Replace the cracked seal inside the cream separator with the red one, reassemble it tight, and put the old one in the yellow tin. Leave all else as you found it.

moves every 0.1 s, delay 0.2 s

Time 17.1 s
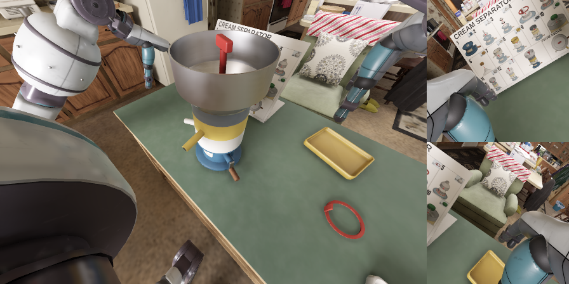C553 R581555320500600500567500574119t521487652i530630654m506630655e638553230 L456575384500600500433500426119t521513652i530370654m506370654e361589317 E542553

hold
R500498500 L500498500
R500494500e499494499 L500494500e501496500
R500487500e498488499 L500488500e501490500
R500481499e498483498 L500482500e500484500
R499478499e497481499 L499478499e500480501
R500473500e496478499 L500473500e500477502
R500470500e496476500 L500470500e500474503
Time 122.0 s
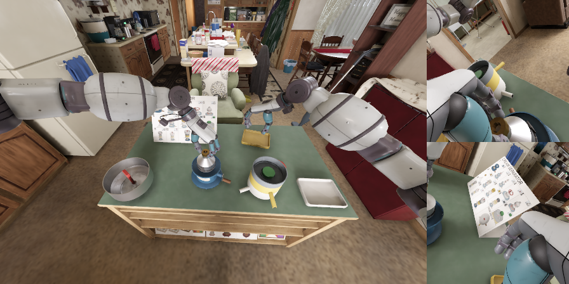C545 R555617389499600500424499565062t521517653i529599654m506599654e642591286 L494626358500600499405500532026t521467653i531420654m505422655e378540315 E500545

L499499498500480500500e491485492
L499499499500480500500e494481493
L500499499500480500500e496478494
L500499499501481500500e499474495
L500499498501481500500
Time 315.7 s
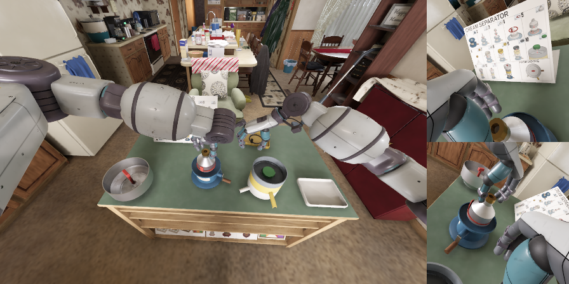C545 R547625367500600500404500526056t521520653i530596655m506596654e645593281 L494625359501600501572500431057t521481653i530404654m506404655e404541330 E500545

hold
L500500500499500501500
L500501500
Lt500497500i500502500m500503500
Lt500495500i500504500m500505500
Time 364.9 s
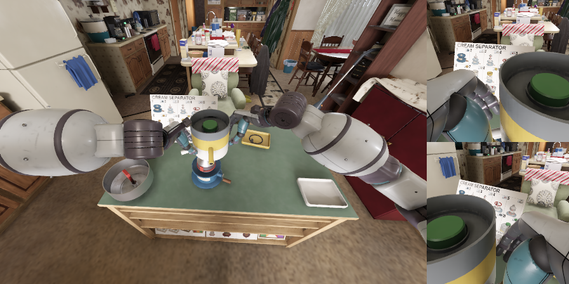C545 R517608363451587490480500598050t521523653i530594655m506593655e641599283 L478608351545587520541500409050t521477653i530407655m505407654e353555289 E500545

R491517501 L498515501
R495516500t508503500 L502514500t506498501i502505500e501504501
R497513499i500497500 L503512500
R497509498 L504508500
R496506498t508503501 L504505500
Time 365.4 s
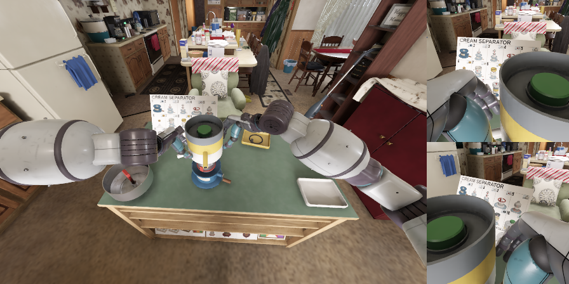C545 R514615365451587490480500598051t521522653i530593655m506593655e638603282 L475615351545587520541500409050t522477654i530407655m505407654e350557286 E500545

Rt508504501 Lt504498500i501505499
hold
hold
L504500500t504498499
Li500506499
R496501499i501498500 L503500500
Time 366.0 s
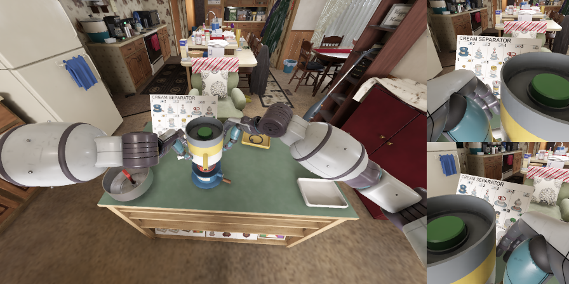C545 R514617364451587490480499598050t521522654i530593655m506593655e638604282 L475617351545587520541500409050t522477654i530407655m505407654e351558286 E500545

R497503499 L503501500
R497506498t508504499 L503504500t504498500
R497509498t508504499i500498499 L503508500
R497512498 L503512500
R498515498 L503514500
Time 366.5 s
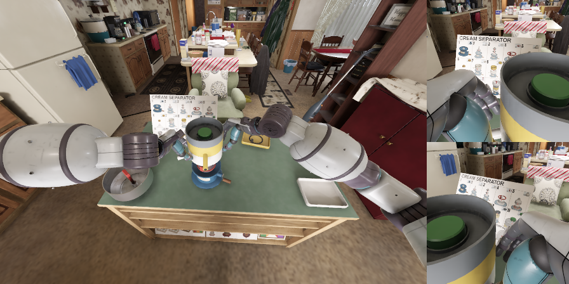C545 R514618364451587490479499598050t522523653i530593655m506593655e638604281 L475618352545587520541500409050t521478653i530407654m505407654e351559286 E500545

R498516498t507504500 L503516500
R498516499e499504496 L503516501
R497516499i500497500e499504496 L503517501
R497517499t506504500 L503517500i501505500
R497517498 L503517499t504497500
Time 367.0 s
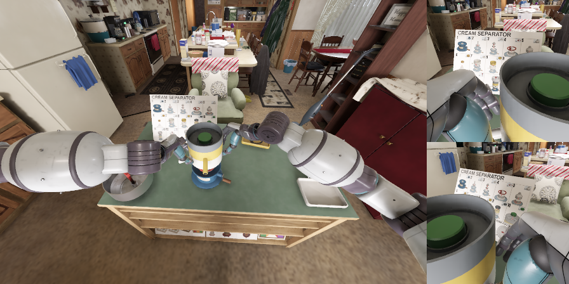C545 R514625364451587490479499598050t522523653i530594654m506593655e638606279 L475626352545587520541500409050t521478653i530407654m505407654e351563286 E500545

R497517499 L503517499e503507503
R497515499 L503515500e503505503
R497515499 L503514500
R497511500i501497500 L503510500
R497508499t505504500 L503508499
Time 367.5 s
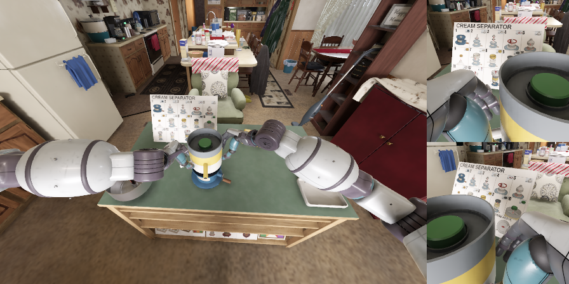C545 R514634364451587490479499598050t522523653i530593655m506593655e638609276 L475634352545587520541500409050t521477653i530407655m505407654e352566286 E500545

R497504499 L503504500
Ri500497500 Li500504499
hold
hold
R496501498 L503500500i501504499
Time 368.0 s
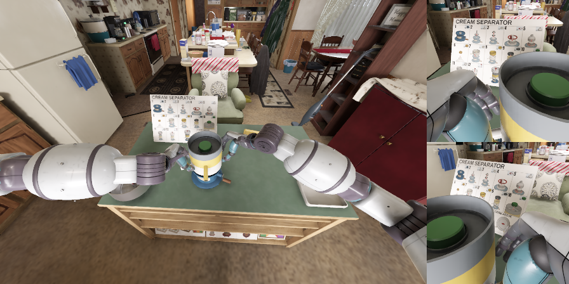C545 R514636365451587490480499598050t522523653i530593655m506593655e638610276 L475637352545587520541500409050t521477653i530407655m505407654e352568286 E500545

R496502498 L503501500
R496504498500500501500 L502502499500500501500
R497505497500500502500 L502502499
R497506497i501496499 L503504499t504497501
R497506498 L503505499501501500500
R497506498 L503505499i501504500
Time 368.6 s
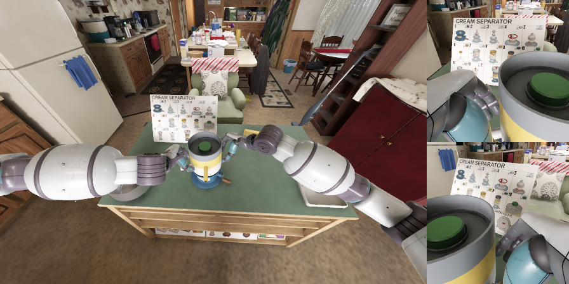C545 R513638364450586490479499598050t522523653i530593655m506593655e638611275 L475638352544587520541500409050t521477653i530407654m505407654e353568286 E500545

R497505498t505504499 L503504499
R497504498 L504502500
L504502501t504498499
hold
Ri500496500
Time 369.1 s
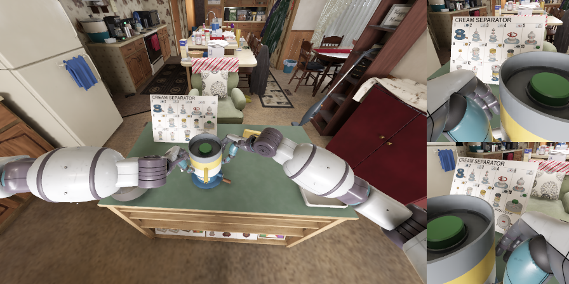C545 R514640364450586491480499598050t522523653i530593654m506593655e638612274 L475640351544587520541501409049t522476654i530406655m505407654e353569286 E500545

hold
L504501500500500500500i500505500
Rt505503500
hold
R497501499 L502501500
R498501499t505503501i501495500 L501500500
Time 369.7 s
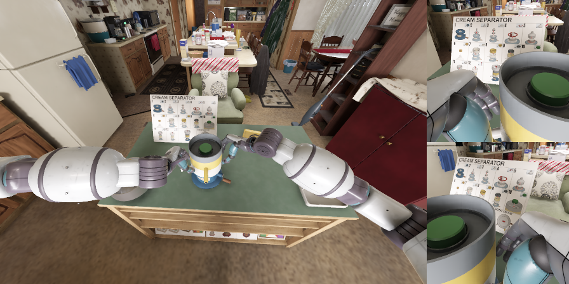C545 R514640364450586491480499598050t521523653i530593655m506593655e638612274 L475640351544587521541501409050t522477653i530407655m505407654e353570286 E500545

R500501500i501495499 L498500499
R504501501 L495498499t503498500
R507500503 L490494498e492491490
R509497504t502503500i500499500 L485487497t501499500e487486485
R511491504t498500500i499503501 L482479495500501499500t498501500i500497500e483482479
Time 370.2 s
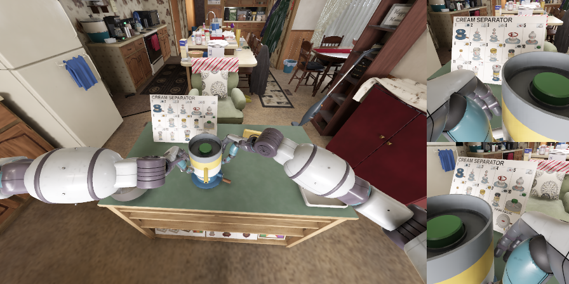C545 R515640364450586490479499598047t525524654i531589654m506593655e638612274 L473640351544587521541501409047t524476653i530411655m505407654e352569285 E500545

R512486504t496498500i499504501 L480474493500504499500t497502500i500496500e480481474
R513475505500500499500e509485505 L479471496501507500500e479478469
R512468505t497498500e508481507 L479476498502511501500e479479465
R511462505500500499500 L478482502503515502500i500499500
R509464503 L477490502503517502500
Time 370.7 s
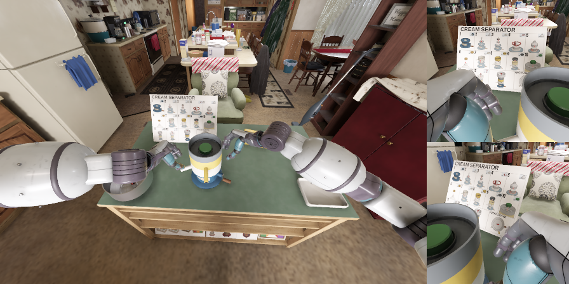C545 R520633366450586490480499598048t522524654i530592655m506593655e641608274 L464628349546587519535502406049t522477653i530408655m505407654e344561274 E500545

R505470502 L482493502503514502500
R502483502 L490496501
R501497501
hold
hold
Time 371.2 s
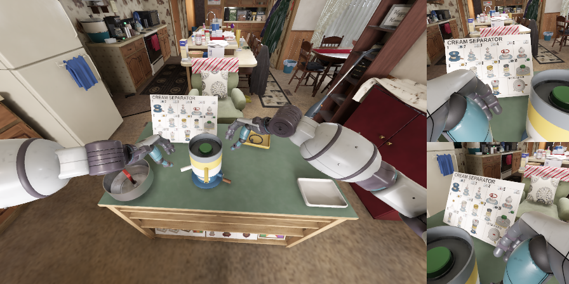C545 R524619368451586490480499598049t521524654i530592655m506593655e644600277 L456624349546588513515507401050t522477653i530407655m505407654e337554260 E500545

R502485499500500499500 L492497501502508501500
R503471497500499499500 L484494502503515502500
R501464492501498498500 L478490502504518502500
R497471485502496496500 L479490501504518502500
R493476477503493494500 L479489502504518502500
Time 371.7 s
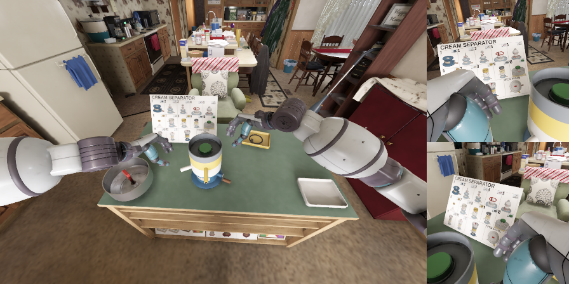C545 R524611367452587490479499598049t521524654i530592655m506593655e645597279 L452622350546589509499510401050t522477653i530407655m505407654e334552253 E500545

R491479472504492493500e503485506 L479489503504518503500
R490483468503491493500 L479489503504518503500
R490483468503491493500 L479489503504517502500
R487486469503491493500 L480492503503517502500
R483486472503492493500 L481492504503517502500
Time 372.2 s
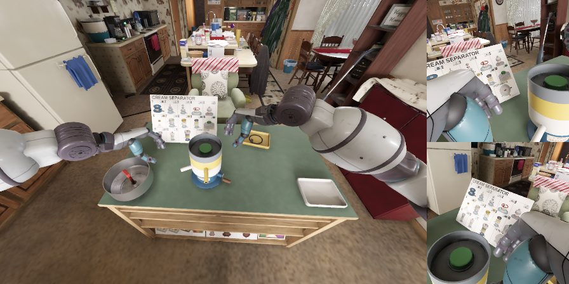C545 R521601353463592490466497594049t521524654i530592655m506593655e646591282 L441617351543590501468516407050t522477653i530407655m505407654e332548245 E500545

R477491476503492494500 L481494505504518502500
R471495480502492494500 L480496505504518503500
R466499482502493495500 L481499504504519503500
R463499483502494495500 L483500504504519503500
R462501484503494495500 L482503504503518502500e502498511
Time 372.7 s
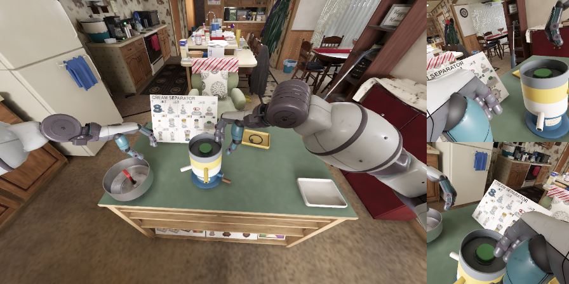C545 R511597342474596491454496589049t521524654i530592655m506593655e641590289 L432614352539592496444520420050t522477653i530407655m505407654e332547243 E500545

R462501485503494495500e465501533 L481502505503518503500
R462502484502494495500e464499531 L481501506504518503500
R463501484502494495500 L482501506504519503500
R462502485502494495500 L482502504504519503500
R462503487503494495500 L482503503503518503500
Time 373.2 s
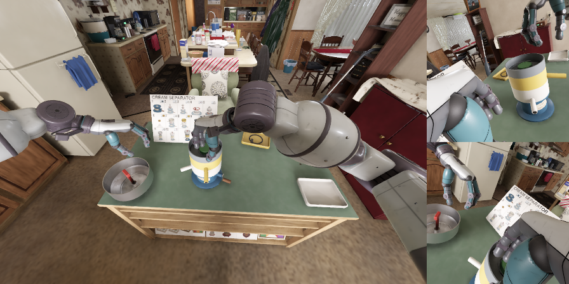C545 R491598333484598493444497583049t521524654i530592655m506593655e620591308 L422615355532594491419522446050t522477653i530407655m505407654e333547250 E500545

R461503490503495496500 L482502503504518503500
R461506491502495497500 L481503504504518503500
R462509494501496497500 L482503504503519503500
R463511496501497498500 L482502505503518504500
R463513497502497498500e464503513 L482503504503518504500
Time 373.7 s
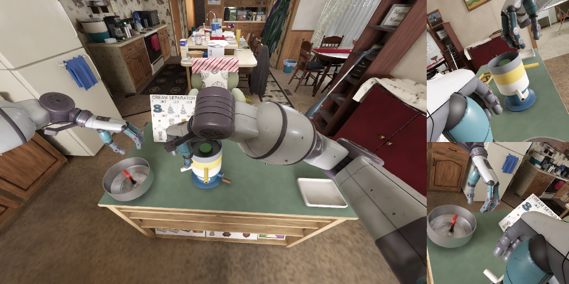C545 R474600329491599496438498578049t521524654i530592655m506593655e603592318 L413616356525596489406522473050t522477653i530407655m505407654e335548256 E500545

R462515495502497498500e464503511 L481503504504518504500
R461515496502498498500e463503510 L481502503504518504500
R462514496501498499500e463505508 L481502503504518504500
R463514497501497499500e465504506 L481503502503518504500
R465514497502497498500 L481503503503519504500
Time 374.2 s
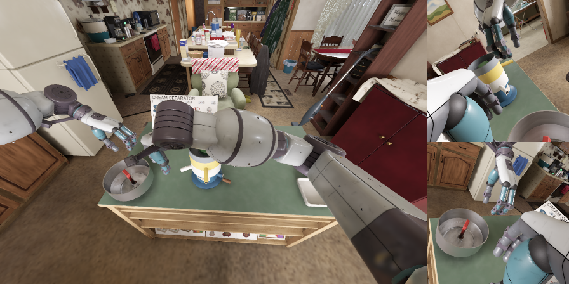C545 R453607327496600498434499575049t521524654i530592655m506593655e580594325 L402617358516598490402517508050t522477653i530407655m505407654e339548265 E500545

R465514497502497498500 L481501504504519504500
R464517496501498499500 L482504504504518504500e508497516
R465518497501498499500 L483506503503518504500e507496515
R468519499e472506500 L484508503503518504500
R472526499501499500500 L485516502503518505500
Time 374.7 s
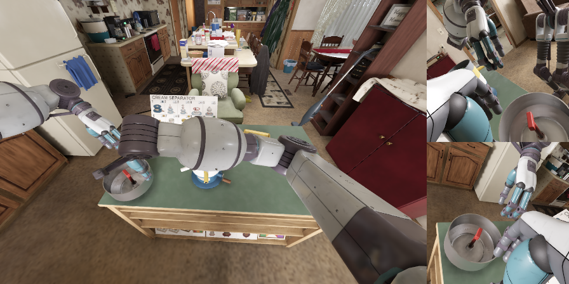C545 R435615326499600499430500572049t521524654i530592655m506593655e563596327 L393619360509599493409511539050t522477653i530407655m505407654e342547273 E500545

R475525501 L487519503505518504500
R477529498 L489527500504517504500
R479527500500500500500 L489527498503516504500
R482520500 L492520499503512503500
R489515501 L494515499502508503500
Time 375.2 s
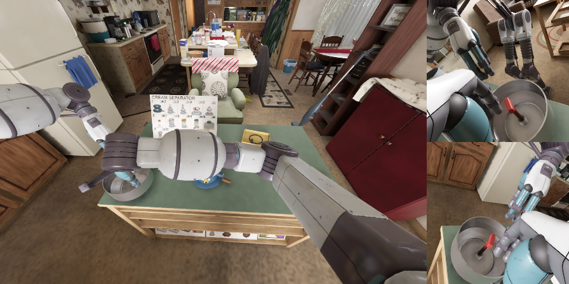C545 R422628325500600500430500571049t521524654i530592655m506593655e552601324 L386629360503600498424503565050t522477653i530407655m505407654e345549278 E500545

R495508500 L497507500501504502500
L499502500
L500500500
hold
hold
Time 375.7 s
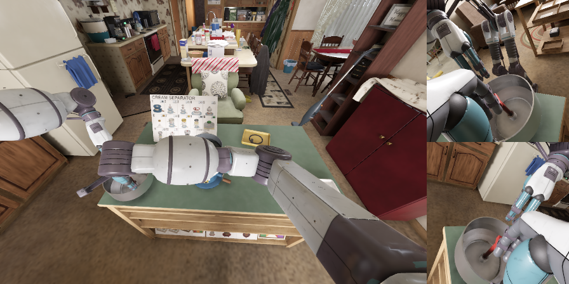C545 R419632326500600500430500571049t521524654i530592655m506593655e550603323 L384633360500600500429500571050t522477653i530407655m505407654e346550280 E500545

R500503500 L500502500
R500507500 L500505500
R500513500e503503498 L500511500
R500518500e504505497 L500517500
R501523500e505508495 L500523500
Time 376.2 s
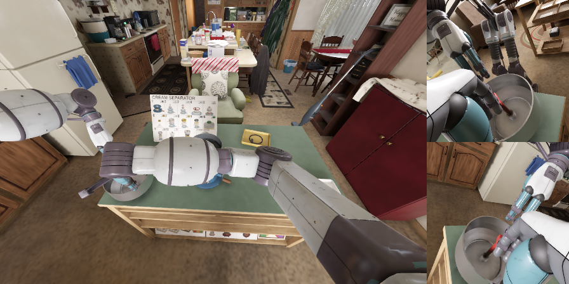C545 R419635326500600500430500571049t521524654i530592655m506593655e550604323 L384635360500600500429500571050t522477653i530407655m505407654e346551280 E500545

R501526500e505512494 L501526500
R501526500e505513493 L501525499
R501526500e505512493 L501524499
R501524499e505511493 L500521499
R501520499e505509494 L500520499
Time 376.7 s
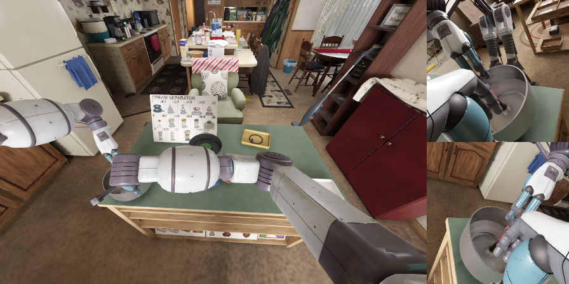C545 R419647325500600500430500571049t521524654i530592655m506593655e552609320 L385647360500600500429500571050t522477653i530407655m505407654e348555282 E500545

R501514499e503506496 L500516500
R501508500 L500510501
R500504500 L501505500
hold
hold
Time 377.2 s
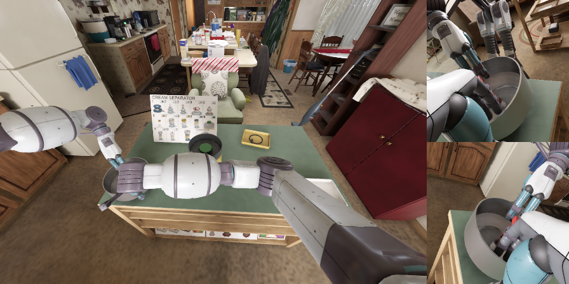C545 R420654325500600500430500571049t521524654i530592655m506593655e554612318 L385654360500600500429500571050t522477653i530407655m505407654e349558283 E500545

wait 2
Rt500505500i500496500m500496500 Lt500497500i500504500m500503500
Rt500507500i500494500m500495500 Lt500495500i500505500m500505500
Rm500494500 Li500505500
Rt500506500i500494500m500494500 Lt499496500i500505500m500505500
Rt500506500i500494500m500494500 Lt499497500i500505500m500505500
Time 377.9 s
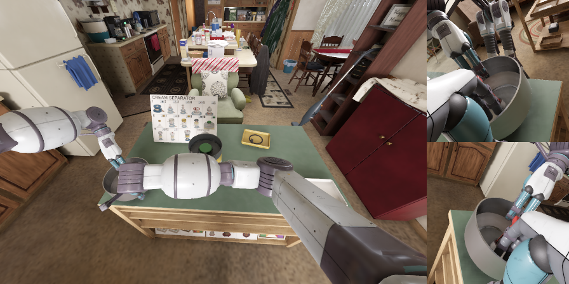C545 R420654325500600500430500571040t521528654i530588655m506589655e553612318 L385654360500600500429500571043t522474653i530411655m505410654e349558283 E500545

Ri500494500m500494500 Lt500497500i500505500m500505500
Rt500505500i500494500m500494500 Lt500496500i500505500m500505500
Rt500506500i500494500m500494500 Lt500496500i500505500m500505500
Rt500506500i500494500m500494500 Lt500496500i500505500m500505500
Rt500506500i500494500m500494500 Lt500496500i500505500m500505500
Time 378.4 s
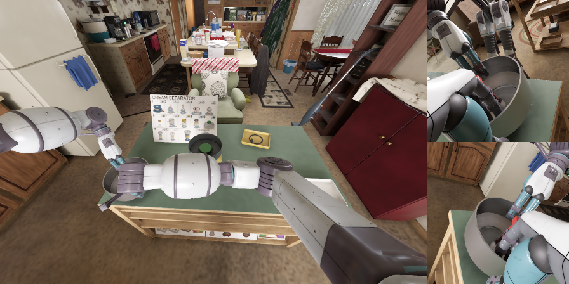C545 R420654325500600500430500571023t522536654i529580655m506580655e553612318 L385654360500600500429500571031t521469653i530418655m506417654e349558283 E500545

Rt500506500i500494500m500494500 Lt500496500i500505500m500505500
Rt500506500i500494500m500494500 Lt500496500i500505500m500505500
Rt500506499i500494499m500494499 Lt500495500i500505500m500505500
Rt500506499m500499499 Lt500495500i500506500m500505500
Rt500502499i500498499m500499499 Lt500495500i500506500m500505500
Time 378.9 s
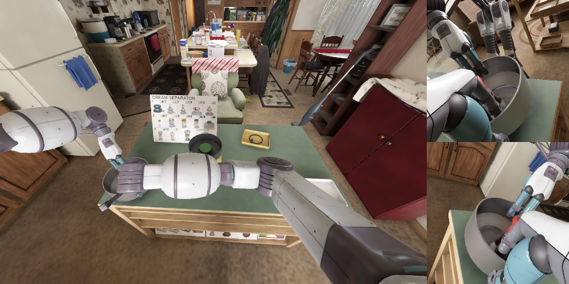C545 R420654325500600500430500571006t522545654i529571655m506572655e553612318 L385654360500600500429500571018t522463653i530426655m506425654e349558283 E500545

Rt501510497i500493498m500496499 Lt500495500i500506500m500505500
Rt502522491i500484494m500492497 Lt500495500i500506500m500505500
Rt504534484i499477489m501488494 Lt500495500i500502500m500505500
Lt500495500m501500500
Ri497477489m501488494 Lt499495500i500500499m500499499
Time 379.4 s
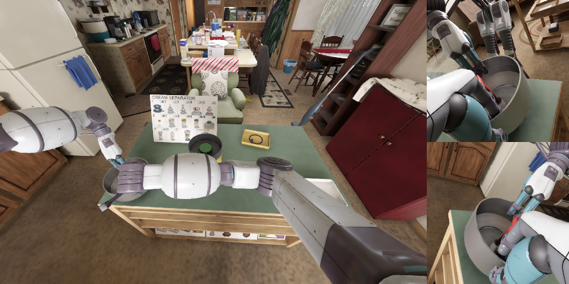C545 R420654325500600500430500571000t522550653i530568654m506569654e553612318 L385654360500600500429500571003t522456653i530433656m505432655e349558283 E500545

Rm500489495 Lt500494498i499508498m500504498
Lt502482493i499517494m500510496
Rt506532485 Lt504471486i499525489m501514494
Lt504467484i499526487
Lt504466484m501513494
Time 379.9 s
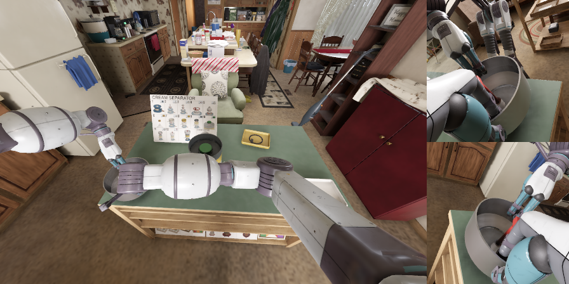C545 R420654325500600500430500571000t519551652i525567654m506568654e554612318 L385654360500600500429500571000t522453653i530435655m505434654e349558283 E500545

Li500525488m501512494
R500498499 L499497500
R500495499 L499494501
R499490500 L500489501
R499484500t509532485 L500484502
R500476501500499500500 L499476501500499500500
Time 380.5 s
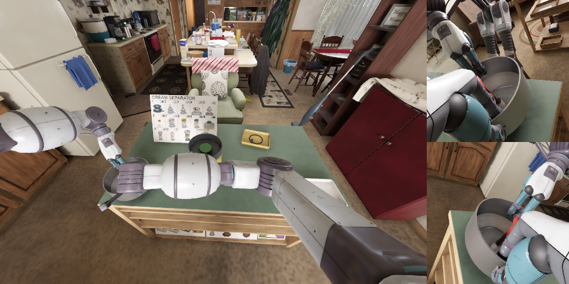C545 R420653325500600500430500571000t519551652i525567654m506568654e553612318 L385653360500600500429500571000t522452653i530435655m505435654e349557283 E500545

R501469501e498485510 L499470500e495487494
R503463502500498500500e499481512 L498465499500498500500e494485492
R504461501e499480512 L499462499e494485492
R506460503500498499500e501479511 L500460499500497501500e494487491
R507461503500497499500e502479511 L501459499500497501500e494487491
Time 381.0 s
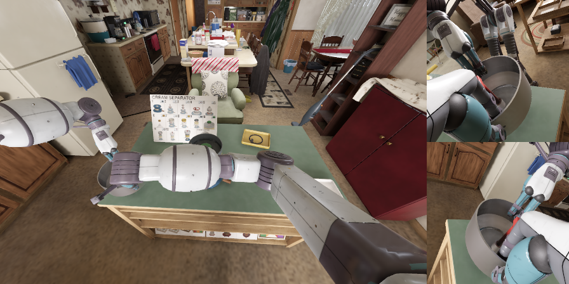C545 R420639326499600500428499570000t519551652i525567654m506568654e553604322 L385639360501600500428501569000t522452653i530436655m505435654e346551279 E500545

R510460505500496500500e506478511 L503459497500496500500e494487490
R512462505500495500500 L506460497500495500500e494488490
R514461506500494500500 L509460498500494500500e496488492
R515462506500494499500 L512462499500494500500
R518462508500495499500 L514461500500494500500
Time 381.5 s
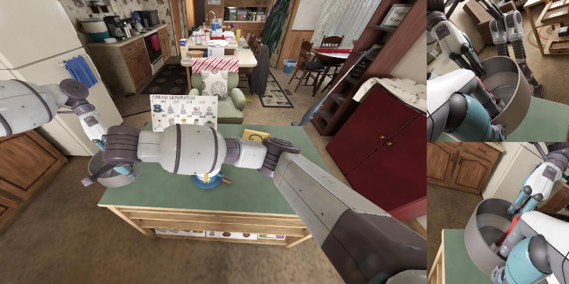C545 R424619328499600501424499565000t519550652i525567654m506568654e556594327 L387619359500600500423500564000t522452653i530436655m505435654e343545275 E500545

R520466507499495500500 L516465499499495500500
R525469508499495500500 L519467500499496500500
R529472508499496500500 L523470501500496500500
R533475508500497499500 L528476502500497500500e503490506
R534476508500497499500 L531478504500497499500e505490509
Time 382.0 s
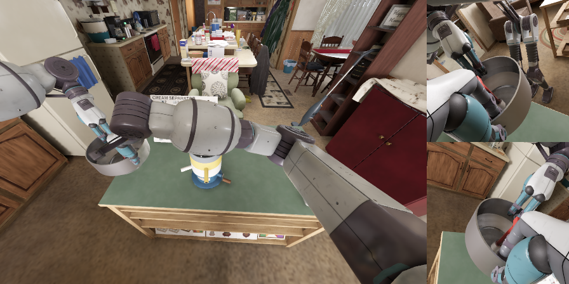C545 R434603332499600500418499557000t519550652i525567654m506568654e567586330 L394603359500600500418500557000t522452653i531436655m505435654e343542274 E500545

R534477508 L533480504500498499500e506492511
R533475508500498500500 L533479504500498500500e506493510
R534478506499498500500 L533481502500498500500e507493511
R535477507499497500500 L534479503500497500500e508492512
R536478508 L534480504e509491513
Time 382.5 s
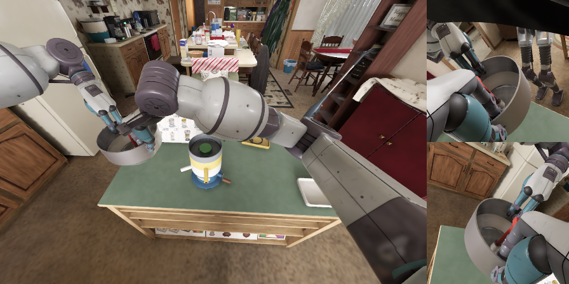C545 R451591335499600501415499553000t519550652i525567654m506567654e582580330 L410591360500600500415500553000t522453653i530436655m505435654e346537279 E500545

R537485508500498499500 L535485504500498500500e510494516
R538490509 L536490506e511495516
R539494509 L536495506e512496517
R540497507t510532485i503477489 L537497506e513495518
R542503506 L538500503e514498519
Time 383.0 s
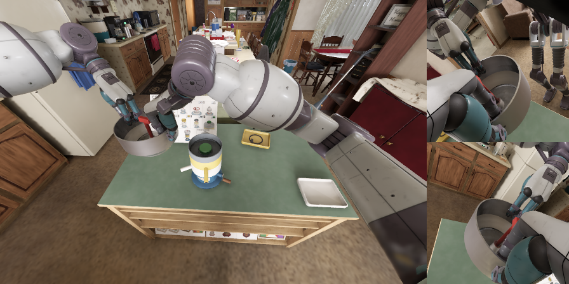C545 R470583339500600501414499550000t519550652i525567654m506568654e599577325 L427585363500600500413500550000t522453653i531436655m505435654e351534287 E500545

R542501507 L539498505e515497519
R542498508t506532485i497480491m500488494 L539497507e517495520
R541502507 L539502507e518498521
R540501507499500500500 L538501508e518498521
R539500507i499479490m501489494e533498478 L536500508e519497520
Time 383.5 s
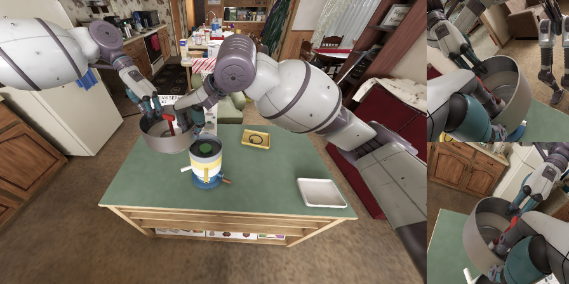C545 R490584342499600501414499550000t523550653i531567654m506569654e618578315 L447584366500600500413500550000t522452653i531436655m505435654e360533298 E500545

R537503505 L534503507e518499519
R533501504 L531501507e517498516
R528508500t501533485i490484493m500488494 L526507505e515501514
R523507501 L521507505e512502511
R518508501i491482492 L517508504e509502509
